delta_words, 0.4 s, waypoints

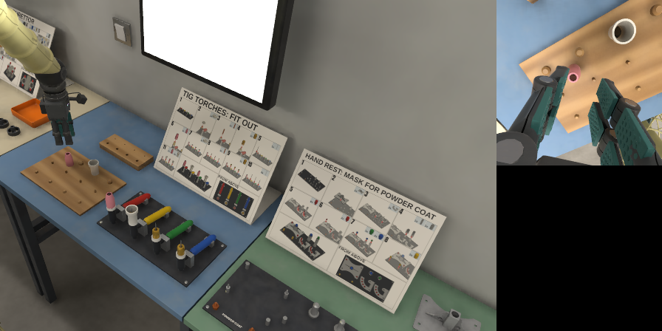R -511 888 1130, 1 100 -1, 17 -1 -98, 36. Base. Camera 1026, 6 64 76, 100 -10 0

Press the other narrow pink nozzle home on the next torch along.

R left 7 down 44 away 7 tipleft 1 B500500500
